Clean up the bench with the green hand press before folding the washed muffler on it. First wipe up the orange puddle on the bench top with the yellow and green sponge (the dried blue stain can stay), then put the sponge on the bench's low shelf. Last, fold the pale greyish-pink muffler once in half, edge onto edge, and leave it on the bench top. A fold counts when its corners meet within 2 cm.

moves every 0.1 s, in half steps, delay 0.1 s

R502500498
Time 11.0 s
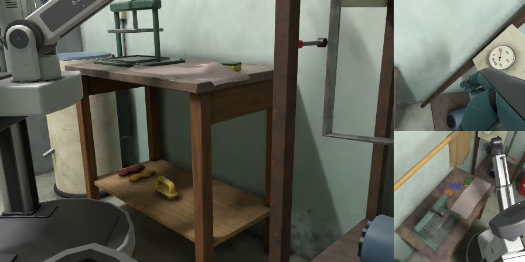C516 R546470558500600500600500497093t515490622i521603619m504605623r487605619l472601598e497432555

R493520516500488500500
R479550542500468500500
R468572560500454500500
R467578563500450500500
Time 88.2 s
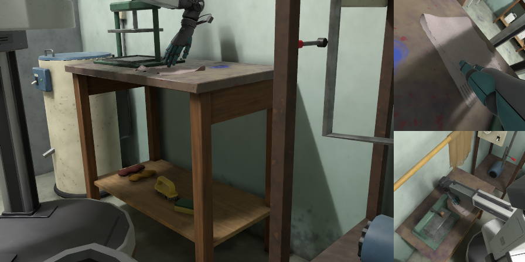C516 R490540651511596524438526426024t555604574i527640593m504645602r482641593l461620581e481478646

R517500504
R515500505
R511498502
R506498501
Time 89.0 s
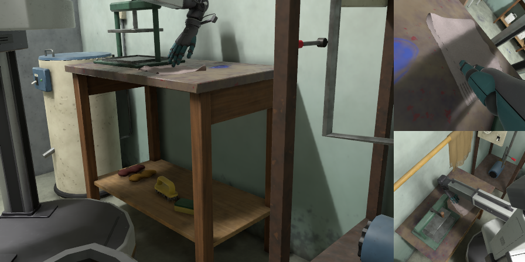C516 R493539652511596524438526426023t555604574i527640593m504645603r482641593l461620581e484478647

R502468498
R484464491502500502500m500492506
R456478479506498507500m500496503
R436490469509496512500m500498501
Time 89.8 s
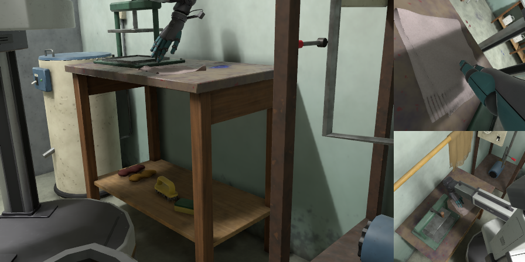C516 R475533645502595533438526426018t555604574i527640593m504634611r482641593l461620581e472472637

R442508470506498507500
R446512471
R449514472
R460512478
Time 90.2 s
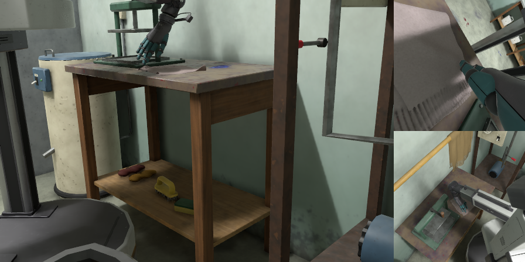C516 R462535639498593536437527427018t555604574i527640593m504634611r482641593l461620581e461473629

hold
hold
hold
R502500498
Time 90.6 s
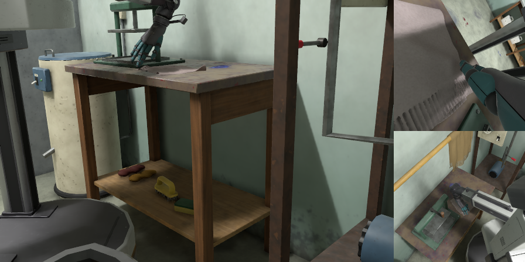C516 R459536637497593536437526427018t555604574i527640593m504634611r482641593l461620581e456474626

hold
R499508496
R497514497
R497514497
R500510498
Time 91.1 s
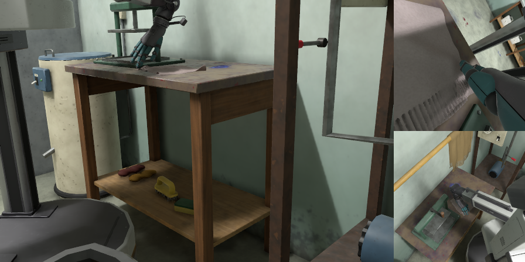C516 R458537637497593536437526427018t555604574i527640593m504634611r482641593l461620581e456475626

R505504503
R507500511
R507500513
R507500513
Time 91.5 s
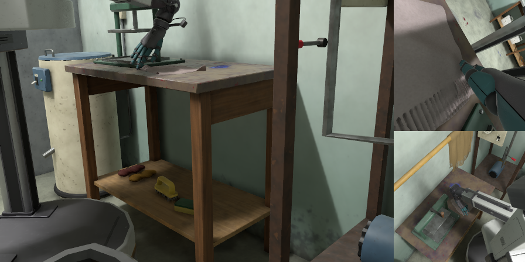C516 R458539639497593535437526427018t555604574i527640593m504635611r482641593l461620581e456477628

R506500507
hold
hold
R502488498
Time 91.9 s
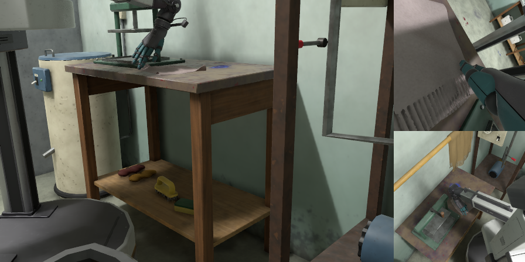C516 R459539640497593535437526427018t555604574i527640593m504635611r482641593l461620581e457477629

R506476501
R526464517
R549460536
R569474552
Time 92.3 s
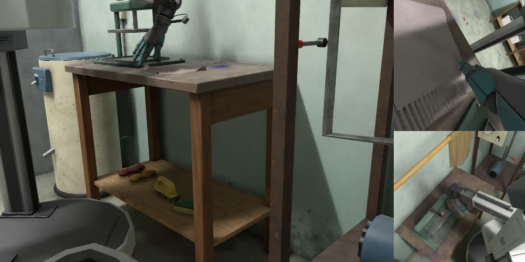C516 R461534641497593536437526427018t555604574i527640593m504634611r482641593l461620581e459473630

R579494560
R582504564
R579506562
R567512553
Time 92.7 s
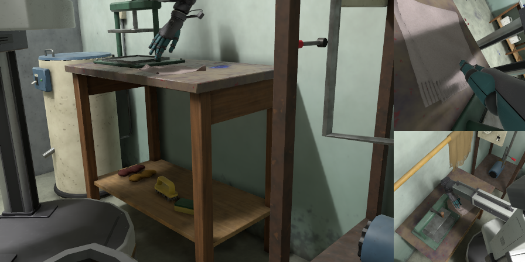C516 R477531654497594535437526426018t555604574i527640593m504634611r482641593l461620581e474471643

R554518541502500500500
R540524530
R528526523
R515518511
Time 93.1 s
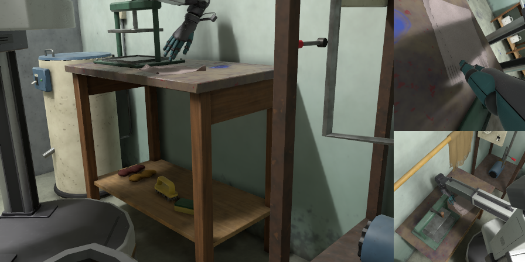C516 R489535664496593535437526426018t555604574i527640593m504634611r482641593l461620581e486475653

hold
hold
hold
R503502497
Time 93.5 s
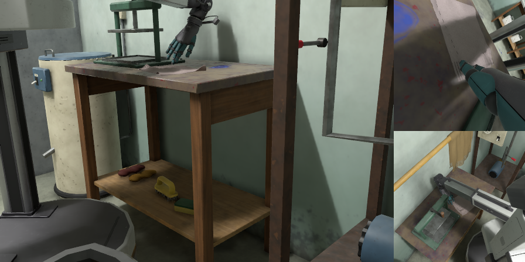C516 R490537665497593536437526427018t555604574i527640593m504634611r482641593l461620581e488477654

R505506497
R505508497
R503506497
R504502501
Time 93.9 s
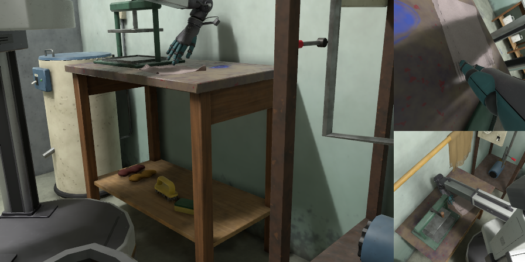C516 R491539665497593536437526427018t555604574i527640593m504634611r482641593l461620581e488478654

R509500504
R512500506
R512500506
R514500507
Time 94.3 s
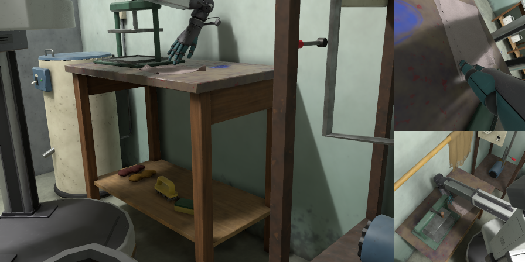C516 R492539666497593536437526426019t555604574i527640593m504635610r482641593l461620581e490478655

R518500506
R522500505
R522500505
R513500503
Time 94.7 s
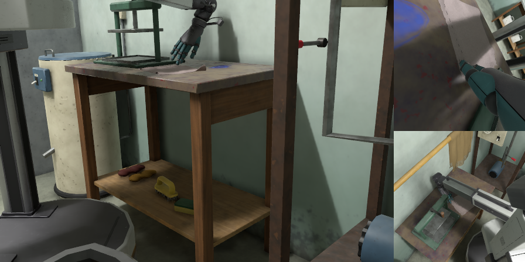C516 R496539668497593536437526426019t555604574i527640593m504635610r482641593l461620581e494478657

hold
hold
hold
R523500501
R540500503
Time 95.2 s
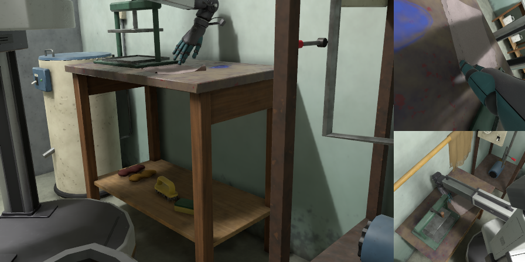C516 R497539668497593536437526426019t555604574i527640593m504635610r482641593l461620581e496478657

R531500501
hold
R502500498
hold
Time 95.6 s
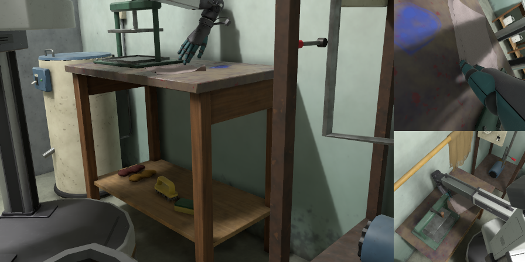C516 R502539669497593536437526427018t555604574i527640593m504635611r482641593l461620581e500478658

R502498498
R500486498
R496474493
R478468474
R459468454
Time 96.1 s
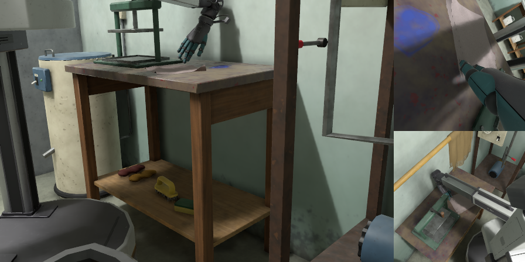C516 R501536668497593536437526427018t555604574i527640593m504634611r482641593l461620581e497475656

R443480439
R437494430
R435500428
R433502429
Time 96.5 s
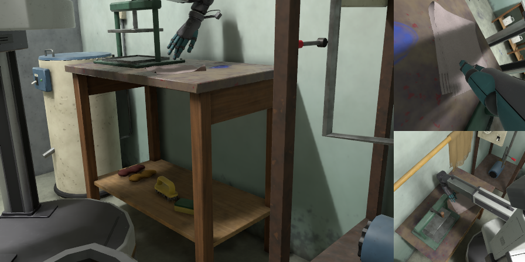C516 R491532657497593536437527427018t555604574i527640593m504634611r482641593l461620581e487472646

R436506432
R443512439
R465524461
R486532483
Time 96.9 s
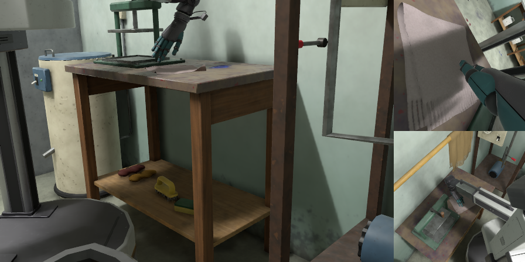C516 R477533643497593536437527427018t555604574i527640593m504634611r482641593l461620581e473473632

R499526494
R501514496
R502504481
R503502467
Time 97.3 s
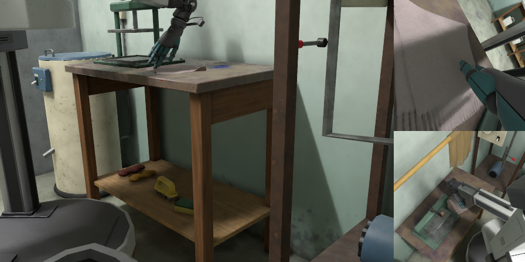C516 R475539640497593536437526427018t555604574i527640593m503634611r482641593l461620581e472477629

R503502458
R503502456
R505502456
R506502456
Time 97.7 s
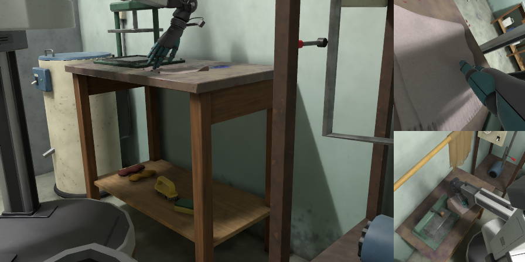C516 R475539633496593536437526427018t555604574i527640593m503634611r482641593l461620581e471477624

R511502459
R516500460
R518500461
R520502461
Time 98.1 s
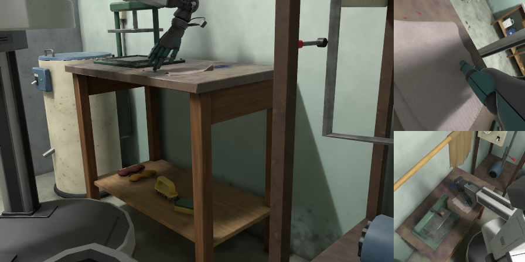C516 R476539624496593536437526427018t555604574i527640593m503634611r482641593l461620581e473477616

R520502463
R522500462
R522500462
R522502462
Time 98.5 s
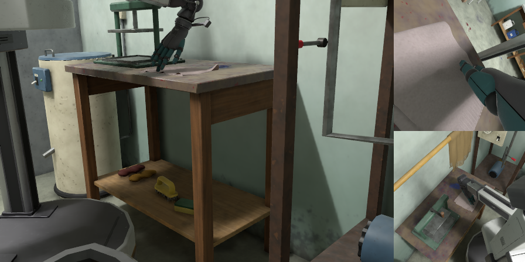C516 R481539615496593536437526427018t555604574i527640593m503635611r482641593l461620581e477477608

R522502462
R521498467
R514482479
R506466490
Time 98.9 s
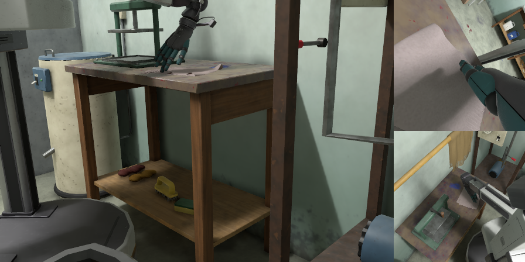C516 R485538609496593536437526427018t555604574i527640593m503635611r482641593l461620581e479477604

R502472498
hold
hold
hold
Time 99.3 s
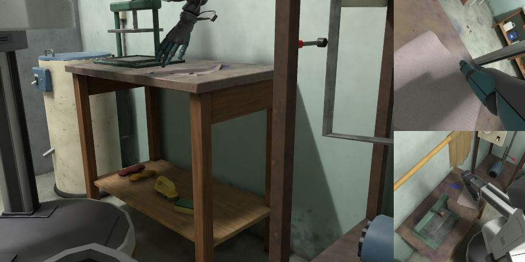C516 R485534608497593536437526427018t555604574i527640593m504634611r482641593l461620581e479473603

Ri498493508
Ri497495506
Ri497495506
Ri498494506
Ri499492507
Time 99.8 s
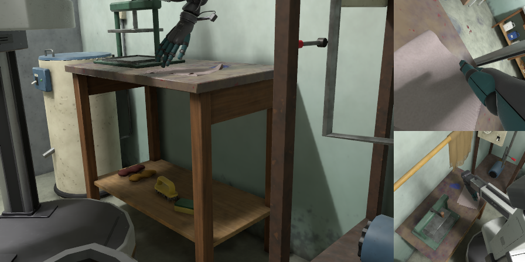C516 R485534608497593536437526427016t555604574i524635599m504634611r482641593l461620581e479473603

Ri499491508
Ri499491507
Ri499493505
Ri499491506
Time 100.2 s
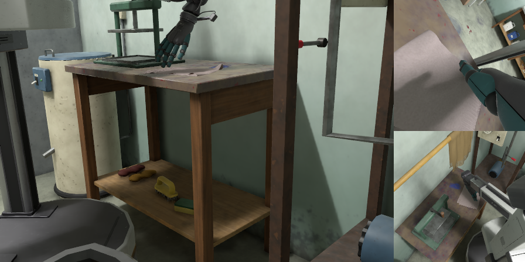C516 R485534608497593536437526427010t555604574i522623609m504634611r482641593l461620581e479473603

Ri500490506
Ri500491505
Ri500490505
R501498504
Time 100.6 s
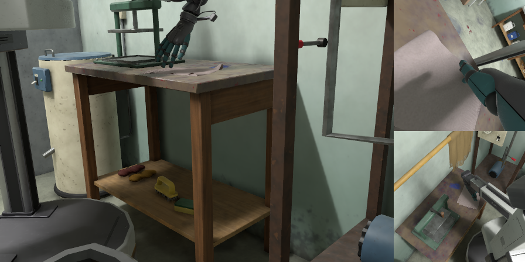C516 R485534608497593536437526427005t555604574i522613615m504634611r482641593l461620581e479473603

R501496533504502501500
R502492563508506500500
R501492580512506499500
R502490582512506499500
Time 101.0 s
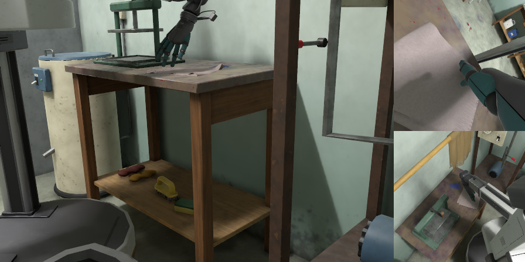C516 R485533615498592538436528429002t555604574i522606618m504634611r482641593l461620581e480472608

R502490582513506501500
R502490584513506501500
R502492582512506499500
R502498573512506499500
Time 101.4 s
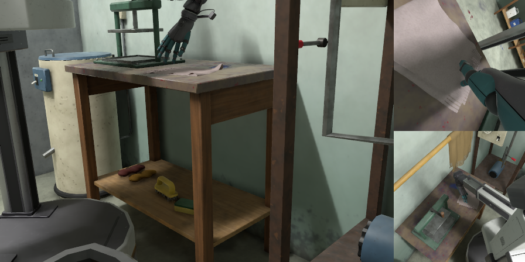C516 R486531633499589545433533434001t555604574i522606618m504634611r482641593l461620581e481471619

R501514551510504500500
R502528526506502501500
R501522506
hold
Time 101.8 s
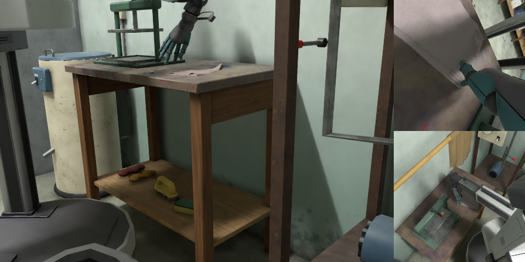C516 R486535645501586550431537438001t555604574i522606618m504634611r482641593l461620581e482474626

hold
hold
R504502501495502497500
R507506505492502492500
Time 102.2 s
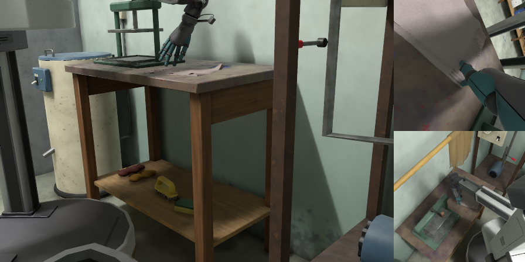C516 R486535645502586550431537438001t555604574i522606618m504634611r482641593l461620581e481474626

R507508503
R504510499
hold
hold
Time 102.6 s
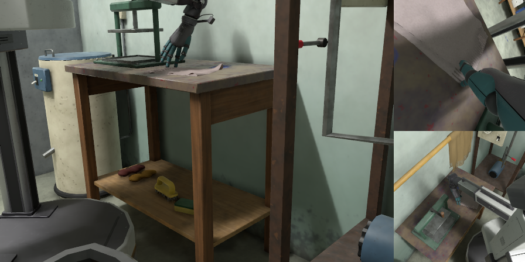C516 R487536645505588547432537437001t555604574i521606618m504634611r482641593l461620581e481475628

Ri501501500
hold
R502504500500500500500i502502499
R502506500498500502500
R502506500497500503500i503502499
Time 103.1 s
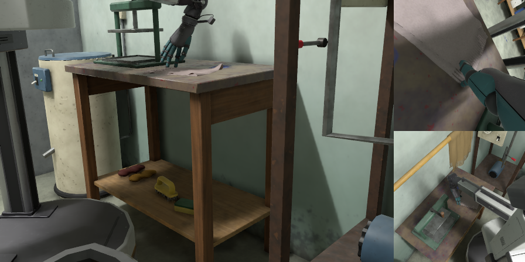C516 R487537646504588546431536437002t555604574i521606618m504634611r482641593l461620581e482475629

R502506500
R502504500500500500500i503503499
hold
Ri503503499
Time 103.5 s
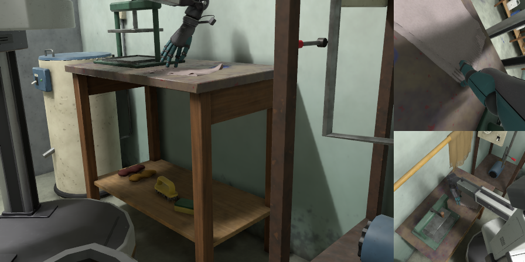C516 R487537646503589545430534437002t555604574i522606618m504634611r482641593l461620581e483476630

Rm500492505
Rm500484509
Ri502503499m500484509
R502504498m500486506
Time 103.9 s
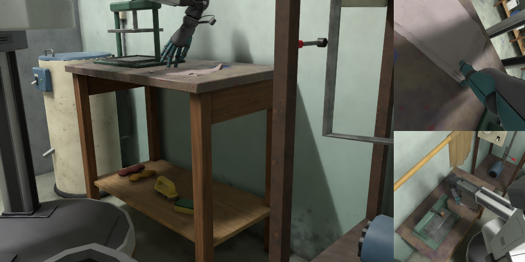C516 R487537646503589545430534437000t555604574i522607618m504626616r482641593l461620581e483476630

Ri500501500m501488504
Ri499499500m502486505
Rm502483505
Rm503483504
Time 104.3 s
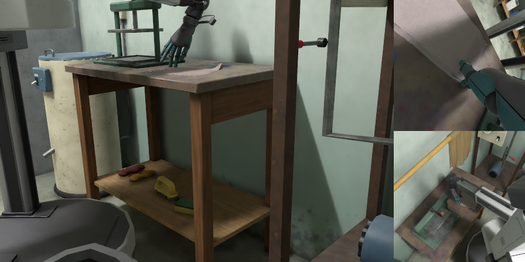C516 R487537645502590544430533436000t555604574i522607618m503615621r482641593l461620581e483476630

Rm503484503
Ri500499501m504489502
Rm503499500
Rm502509498
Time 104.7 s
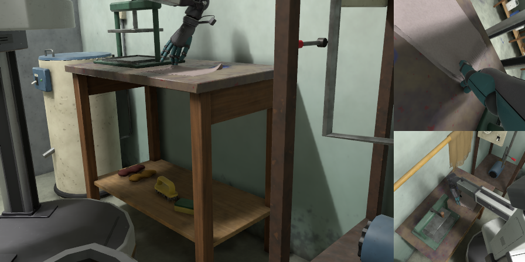C516 R487537646502590544430533436000t555604574i522605618m505602624r482641593l461620581e483476630

Ri500501500m500517495
R502502500m499517495
R500486498m498517494
R501466496m497515494
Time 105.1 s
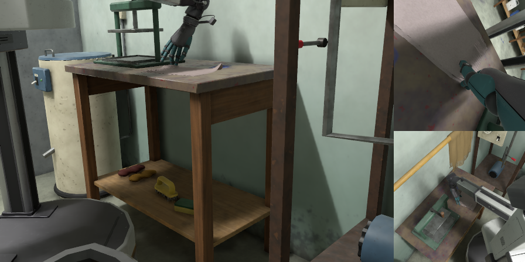C516 R487537646502589545430534436000t555604574i521606618m505615620r482641593l461620581e483476630

R508444482500498498500m499501500
R518436463497496495500m500492503
R531448438494492491500m501489505
R539468419492490490500
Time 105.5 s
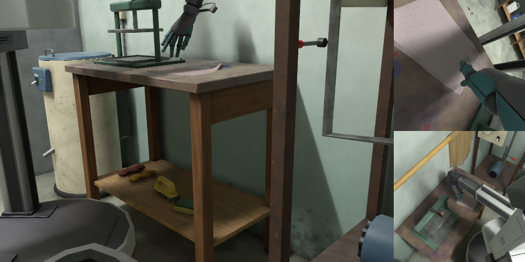C516 R491524638505590543434535433000t555604574i521606618m503615620r482641593l461620581e483464625

R544476412490490490500m501497501
R543478417490492490500
R529486446492496493500m500499500
hold
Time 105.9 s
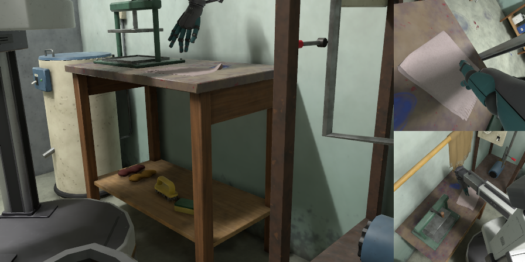C516 R498520623507592538440535428000t555604574i522606618m504612621r482641593l461620581e486461616

R503502497498500498500
hold
R505502493
R517512467502500502500
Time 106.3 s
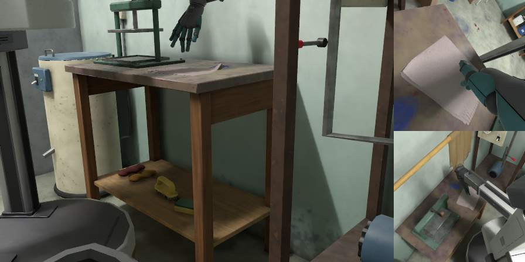C516 R499520622508593537440534427000t555604574i522606618m504612621r482641593l461620581e486460615

R534524441503498503500
R541530427503498505500
R541530427503498505500
R537534434503498505500
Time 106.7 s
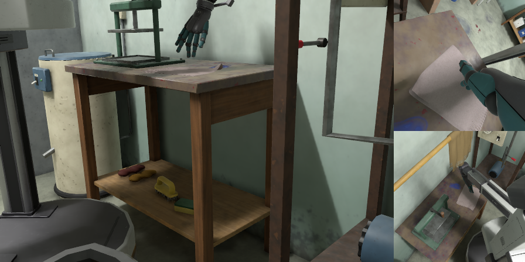C516 R506526609505592539440534427000t555604574i522606618m504612621r482641593l461620581e495465602

R531536446503498503500
R521540467
R513538483
R514524489
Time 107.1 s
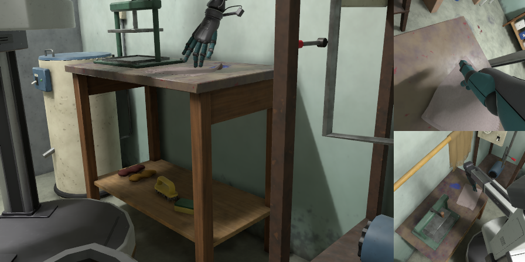C516 R510533601502591541440534427000t555604574i522606618m504612621r482641593l461620581e499471596

R521510483500500500500
R524502480
R524500480
R524498480
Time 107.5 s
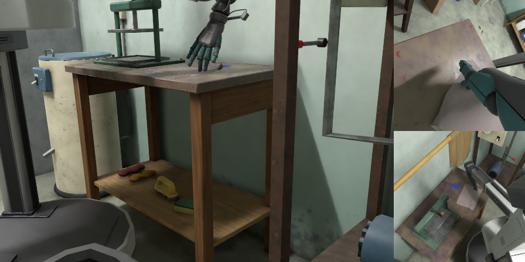C516 R515535598502591541440534427000t555604574i522606618m504612621r482641593l461620581e503474593

R526498480
R526500480
R525498482
R517480486
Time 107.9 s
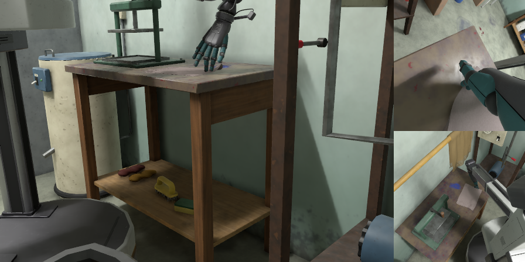C516 R520535594502591541440534427000t555604574i522606618m504612621r482641593l461620581e508474590

R508460488
R504452483
R504452472
R506454462
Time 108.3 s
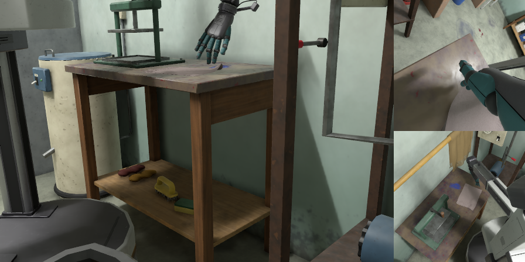C516 R522527591503591541440534427000t555604574i522606618m504612621r482641593l461620581e510468588

R505458458
R504474470
hold
hold
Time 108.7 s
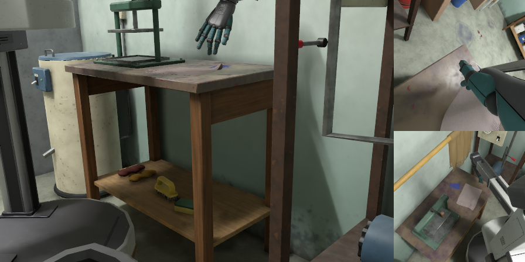C516 R522520584503591541440534427000t555604574i522606618m504612621r482641593l461620581e510461582

hold
hold
R463504518499500504500
R423508540499498506500
R404508548500498508500
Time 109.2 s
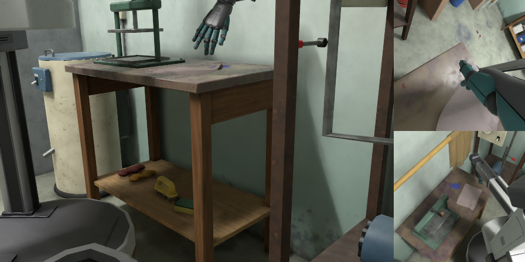C516 R517521587501591541440533427000t555604574i522606618m504612621r482641593l461620581e508461583

R405506550500498510500
R408506549498498511500
R408508547498498511500
R406508548500498510500
